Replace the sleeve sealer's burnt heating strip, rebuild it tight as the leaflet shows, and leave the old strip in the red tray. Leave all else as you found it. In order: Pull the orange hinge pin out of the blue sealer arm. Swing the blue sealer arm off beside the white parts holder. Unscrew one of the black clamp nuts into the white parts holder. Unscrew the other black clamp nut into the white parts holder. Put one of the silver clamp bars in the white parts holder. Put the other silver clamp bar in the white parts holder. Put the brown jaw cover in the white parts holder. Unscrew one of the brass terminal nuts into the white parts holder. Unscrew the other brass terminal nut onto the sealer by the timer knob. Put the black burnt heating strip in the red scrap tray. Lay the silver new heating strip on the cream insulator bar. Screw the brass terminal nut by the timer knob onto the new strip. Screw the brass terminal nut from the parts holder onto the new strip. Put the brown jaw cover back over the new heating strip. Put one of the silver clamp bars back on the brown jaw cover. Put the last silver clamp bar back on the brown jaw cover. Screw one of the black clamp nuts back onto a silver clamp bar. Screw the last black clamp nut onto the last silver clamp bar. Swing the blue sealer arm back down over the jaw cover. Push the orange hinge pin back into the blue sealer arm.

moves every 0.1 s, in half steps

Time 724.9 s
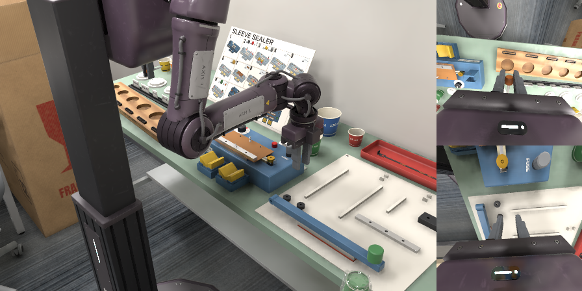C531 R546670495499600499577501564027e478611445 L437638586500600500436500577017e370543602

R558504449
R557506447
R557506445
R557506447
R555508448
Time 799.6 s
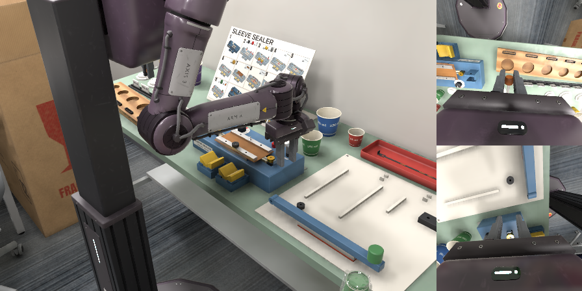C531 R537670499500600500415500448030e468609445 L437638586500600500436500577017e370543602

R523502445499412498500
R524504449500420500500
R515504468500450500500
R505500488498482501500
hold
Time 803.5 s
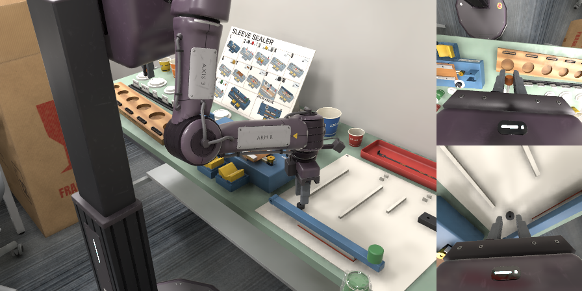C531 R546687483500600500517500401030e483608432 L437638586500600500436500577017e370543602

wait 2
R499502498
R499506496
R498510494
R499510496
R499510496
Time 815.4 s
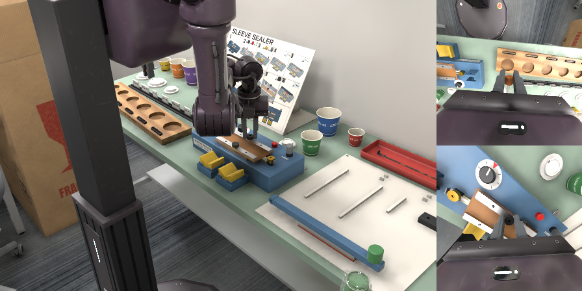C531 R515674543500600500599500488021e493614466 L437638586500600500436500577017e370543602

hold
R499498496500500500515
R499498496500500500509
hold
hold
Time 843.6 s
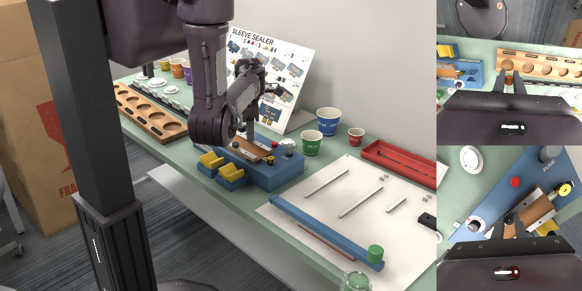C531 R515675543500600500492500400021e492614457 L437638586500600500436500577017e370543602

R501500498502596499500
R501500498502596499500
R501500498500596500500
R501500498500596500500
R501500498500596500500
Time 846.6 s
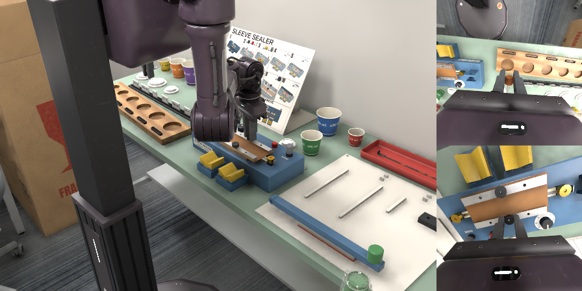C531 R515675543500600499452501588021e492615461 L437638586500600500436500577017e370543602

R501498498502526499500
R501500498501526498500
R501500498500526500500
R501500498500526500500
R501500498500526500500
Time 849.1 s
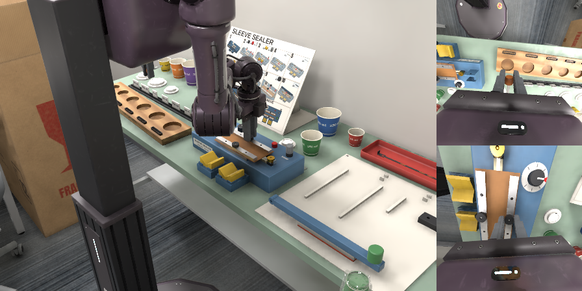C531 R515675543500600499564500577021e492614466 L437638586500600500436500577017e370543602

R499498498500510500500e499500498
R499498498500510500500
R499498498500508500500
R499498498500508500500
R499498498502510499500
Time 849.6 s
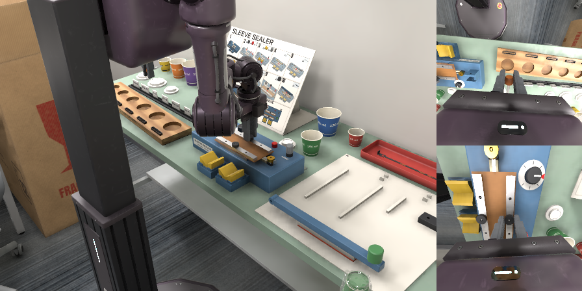C531 R515675543500600499569501572021e493614466 L437638586500600500436500577017e370543602

R499498498502510499500
R499498498500510500500e499502496
R499498498500510500500
R499498496500510500500
R499500498500498500500
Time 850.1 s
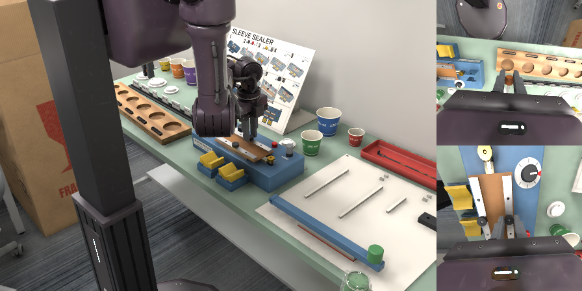C531 R515675543500600499575500566021e493614465 L437638586500600500436500577017e370543602

hold
hold
hold
hold
R499496498500502500500
R499494498500504500500
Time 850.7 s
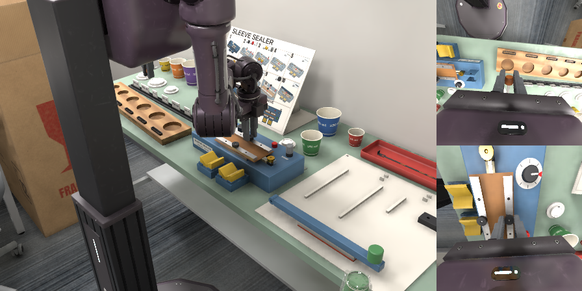C531 R515675543500600499574500567021e493614465 L437638586500600500436500577017e370543602

hold
hold
R499494498502504499500
R499494498502506499500
hold
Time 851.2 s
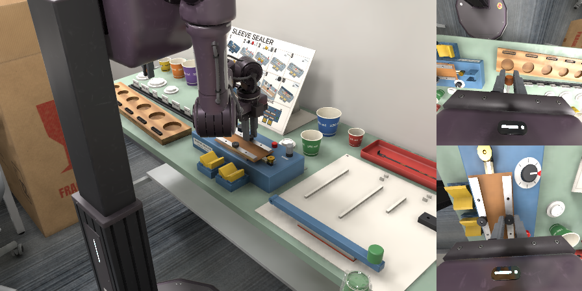C531 R515675543501600499576500565021e493614465 L437638586500600500436500577017e370543602

hold
R499494498500504500500
R499494498500506500500
hold
hold
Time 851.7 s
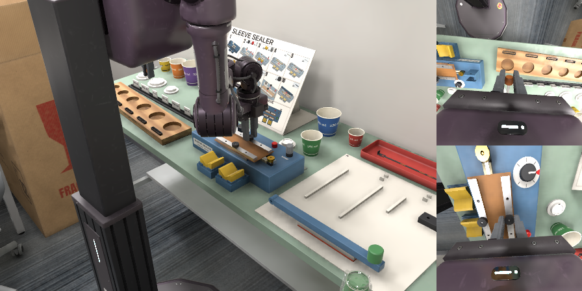C531 R515675543500600499577500563021e493614466 L437638586500600500436500577017e370543602

R499498496500500500500 L499494496
hold
hold
hold
R499498498 L499494498
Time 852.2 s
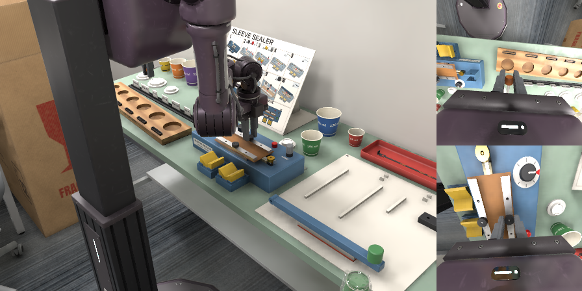C531 R515675543501600499577500563021e493614466 L437637586500600500436500577017e370543602

hold
L499496496
hold
R499498498500500500514
R499498498500500500509
hold
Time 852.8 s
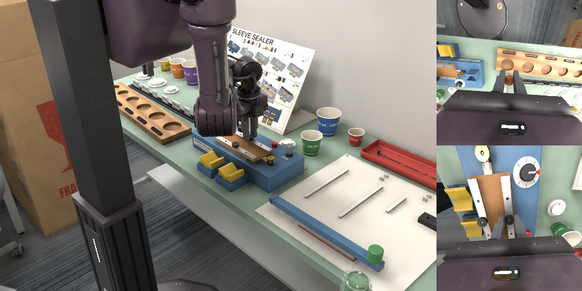C531 R515675543500600499577501563021e493614466 L437637586500600500436500577017e370543602

hold
hold
hold
hold
R501500496
hold
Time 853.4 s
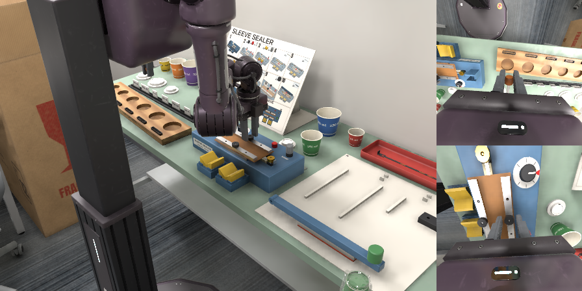C531 R515675543501600499577501563030e493614466 L437637586500600500436500577017e370543602

hold
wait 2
R499496498
R499492498502500499500
R501492498
R501496496
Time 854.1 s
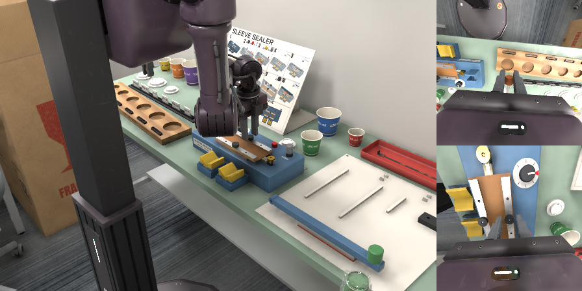C531 R515674543501600499577500563030e494614465 L437637586500600500436500577017e370543602

hold
hold
R499488498500500500505
R499478498
R501472498501498502500
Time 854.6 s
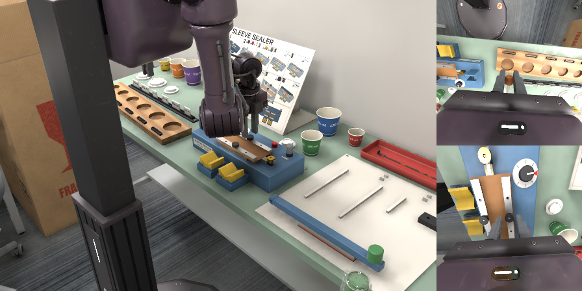C531 R515671543501600499577500563030e498614465 L437637586500600500436500577017e370543602

R499474498e526498490
R499484498
hold
hold
hold
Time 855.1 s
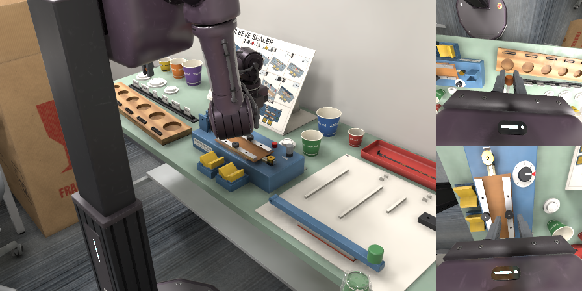C531 R515668543500600499577500564035e502614463 L437637586500600500436500577017e370543602

hold
hold
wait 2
R499500496
R499504496
hold
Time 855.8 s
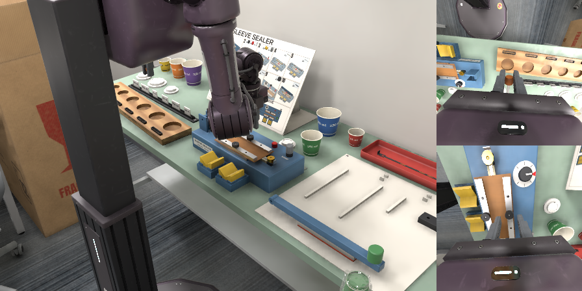C531 R515668543500600499577500564035e501614463 L437637586500600500436500577017e370543602

hold
R499498498
hold
L501494498
L504494499 B499500500
L504496501 B497500500
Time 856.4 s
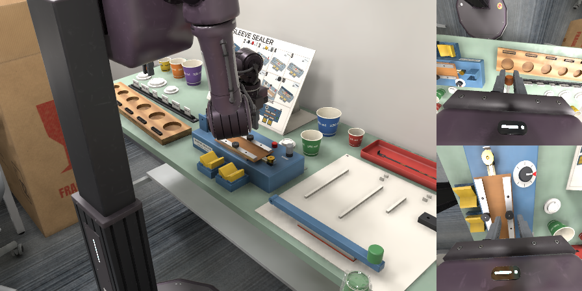C531 R515669543500600499577501564035e501614463 L437636586500600500436500577017e370543602

L507498504 B495500500
L510498505 B493500500
L511498509 B491500500
L514498510 B489500500
L516498512 B488500500
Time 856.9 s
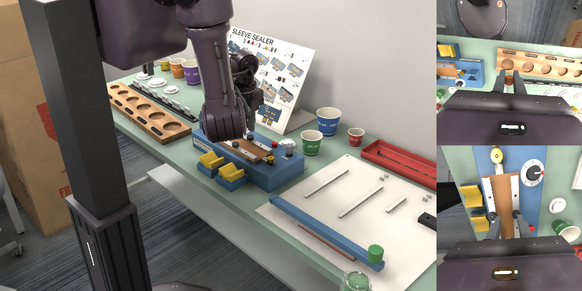C531 R511669539500600499577500564035e498614460 L437636586500600500436500577017e369544600

L519498515 B487500500
L522498516 B486500500
L522498518 B485500500
L522498518 B484500500
L522498518 B484500500
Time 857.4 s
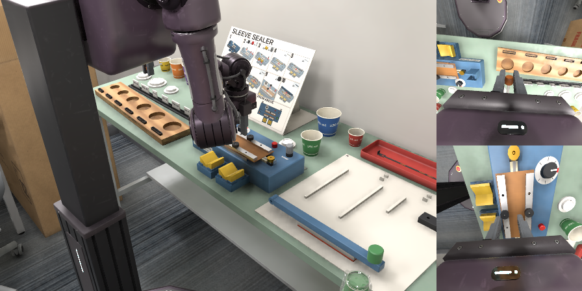C531 R505669534500600499577501564035e492614455 L437636586500600500436500577017e368547598

L522498516 B484500500
L522498516 B485500500
L524498518 B485500499
L522500518 B486500499
L519500515 B487500500
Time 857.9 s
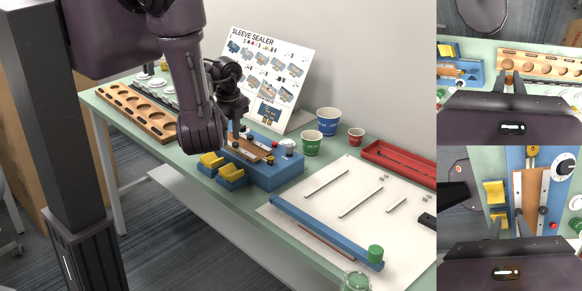C531 R500669528500600499577500564035e485614449 L437636586500600500436500577017e367549595

L516498512 B488500501
L516498512 B489500500
L514498510 B490500500
L512498507 B492500500
L507498504 B494500500
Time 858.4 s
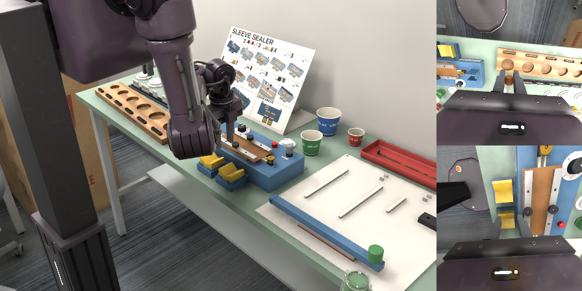C531 R495668525500600499577500564035e481614445 L437636585500600500436500577017e366551592

L505498503 B496500500
L504498501
hold
hold
hold
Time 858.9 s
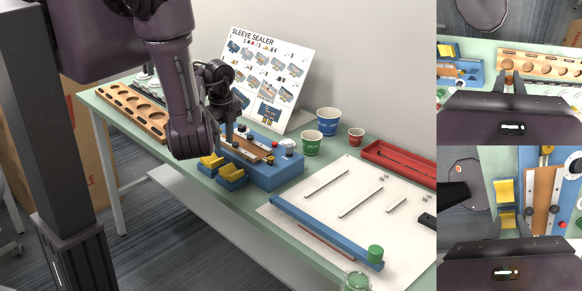C531 R495669524500600499577501564035e480614444 L437636586500600500436500577017e366551592

hold
hold
R503496491
R512496484
R518498476
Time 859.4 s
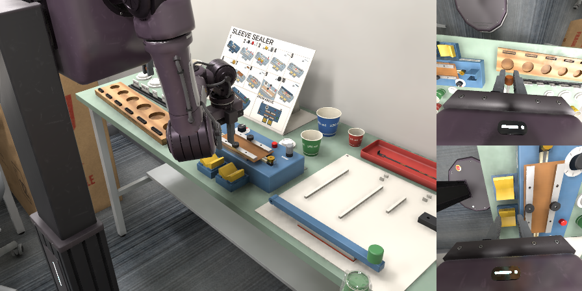C531 R497668522500600499577501564035e481614443 L437636586500600500436500577017e366551592

R522500470500500500504
R528498462
R534498454
R541498448
R543500443
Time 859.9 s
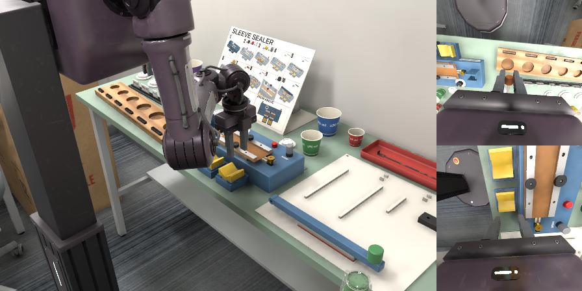C531 R506668511500600499577501564039e480614435 L437636586500600500436500577017e366551592

R545500442
R545500442
R545500442
R547500442500500500504
R547500442
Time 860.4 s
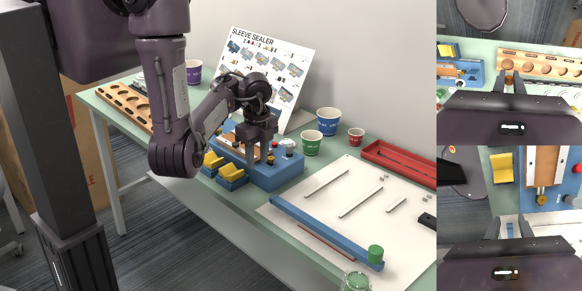C531 R519668495499600500577501564039e474613427 L437636586500600500436500577017e366551592

R545502442
R545502442
R545504442
R545506440
R545508442
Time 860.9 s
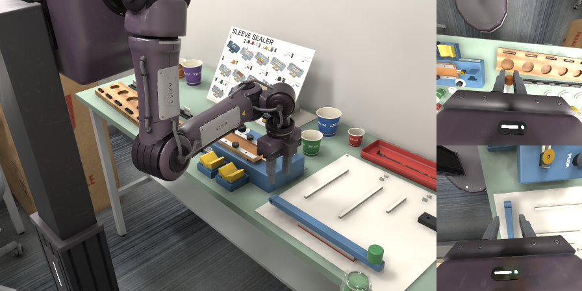C531 R531669480499600500577501564043e467613428 L437636586500600500436500577017e366551592

R547510442499500498503
R547510440
R544510439
R543510441
R543512441500500500495
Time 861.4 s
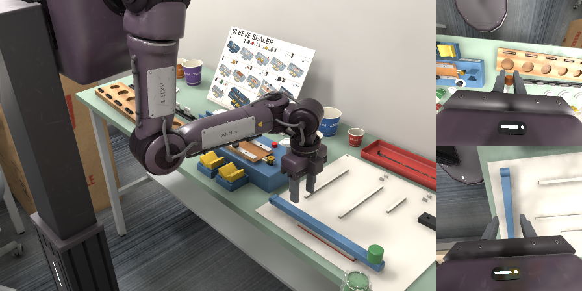C531 R544672464500600500577500564046e465614435 L437636586500600500436500577017e366551592

R543512443
R536520454
R527528467499500498504
R514532479
R505528488
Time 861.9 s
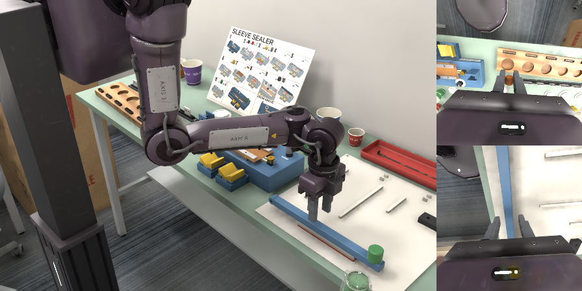C531 R552679455500600500577500564040e467614444 L437636586500600500436500577017e366551592

R500520494
R501510496
R499504498
hold
R501500498
hold
R499500498
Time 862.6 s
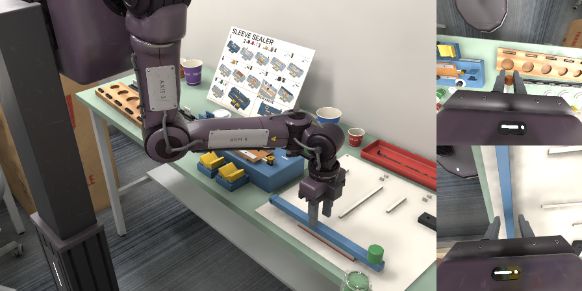C531 R552682454500600500577500564040e467614447 L437636586500600500436500577017e366551592

R499502498
R499506498
R499508498
R499510496
R501510496500502500500
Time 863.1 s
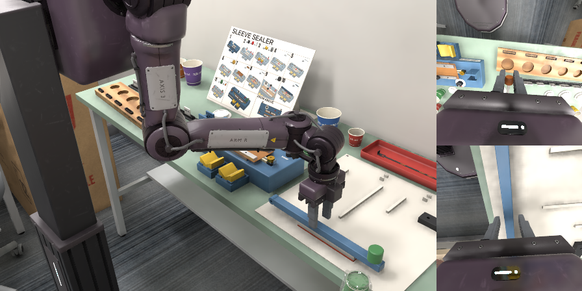C531 R552684454500600500577500564040e467614448 L437636586500600500436500577017e366551592

R501510498
R499510496
R497510497
R499512496
R501512498
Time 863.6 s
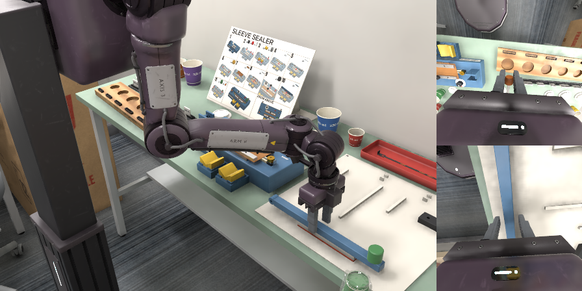C531 R552687454500600499577500564040e467614450 L437636586500600500436500577017e366551592

R499510498
R499510498
R499510498
R499510498
R499508498
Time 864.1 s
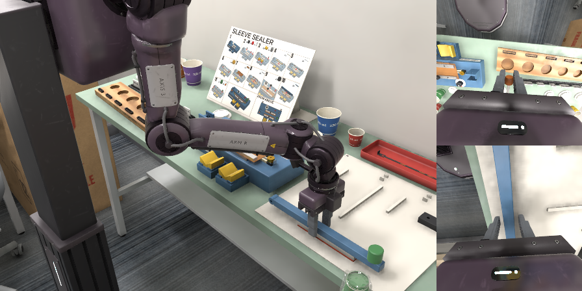C531 R552690454500600499577500564040e468613452 L437636586500600500436500577017e366551592

R500506500
hold
hold
R499498496500500500460
hold
R499500498
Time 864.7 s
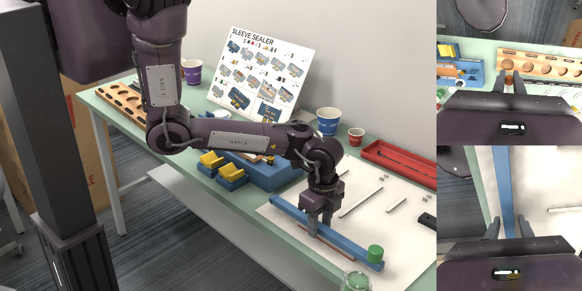C531 R552690454500600499577500564040e468613453 L437636586500600500436500577017e366551592

hold
hold
hold
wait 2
R499494498
R498486499
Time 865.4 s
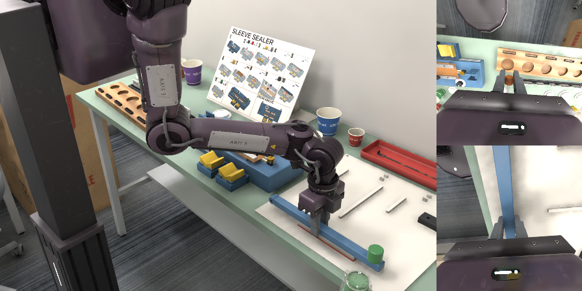C531 R552690454500600499577500564022e468613453 L437636586500600500436500577017e366551592

R499476496
R501468498
R507462502
R514458506
R524458516
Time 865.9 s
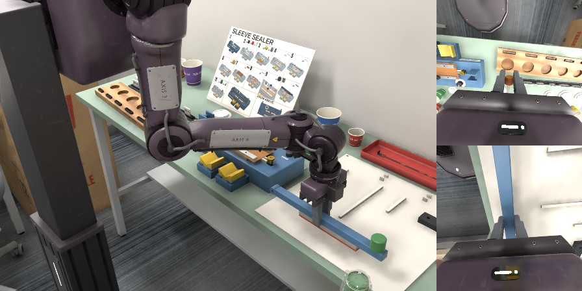C531 R553683455500600499577500563022e469614447 L437636586500600500436500577017e366551592

R529458527
R523458535
R514458540
R501464546
R490468551
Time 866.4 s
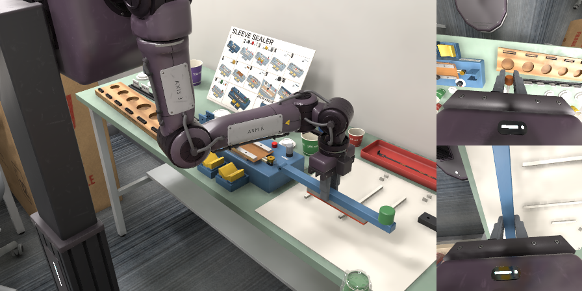C531 R558671465500600499577500563022e477614440 L437636586500600500436500577017e366551592

R484472551
R483474549
R480480550
R474486552
R470492551
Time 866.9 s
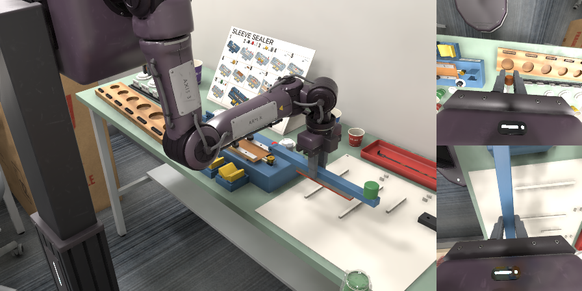C531 R553666480500600499577500563022e481614437 L437636586500600500436500577017e366551592

R465496550
R463498549
R462496547
R463498545
R463500545
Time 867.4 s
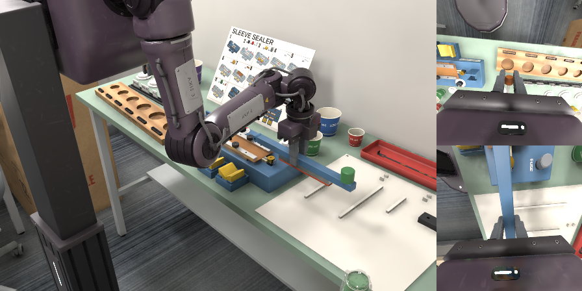C531 R543665494500600499577500563022e482614438 L437636586500600500436500577017e366551592

R462500547
R462498547
R466498546
R466498546
R463498545
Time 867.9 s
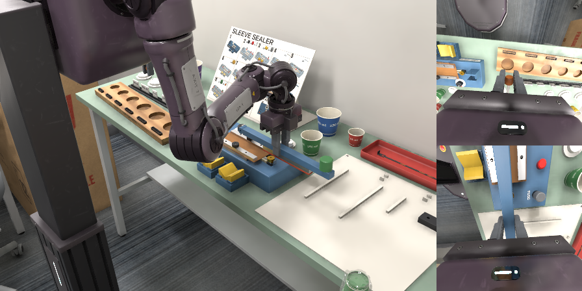C531 R533666508500600499577500563022e484614441 L437636586500600500436500577017e366551592

R461498543
R461498545
R462498547
R465496548
R463496549
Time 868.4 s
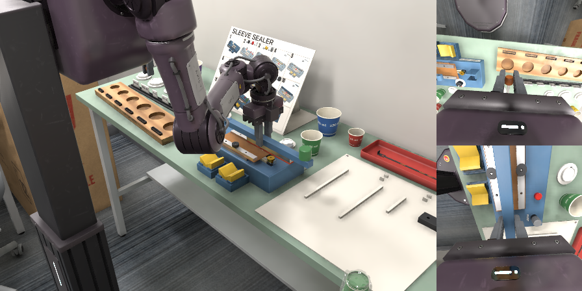C531 R523666521500600499577500563022e484613448 L437636586500600500436500577017e366551592

R464498546
R464498546
R465496544
R465496542
R467496537
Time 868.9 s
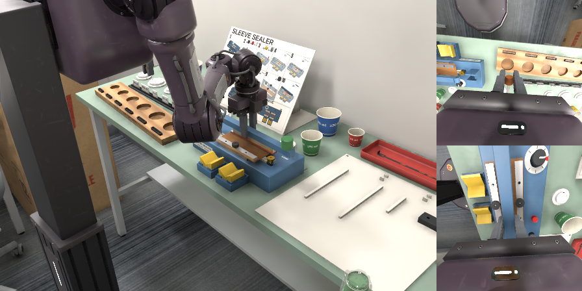C531 R513666535500600499577500563022e483612458 L437636586500600500436500577017e366551592

R471496530
R478496523
R482496518
R489496512
R494496508
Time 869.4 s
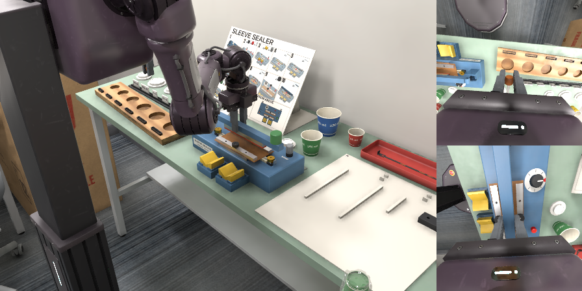C531 R507666542500600499577500564022e481611463 L437636586500600500436500577017e366551592

hold
hold
R499498496
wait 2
R499498496
R499500496
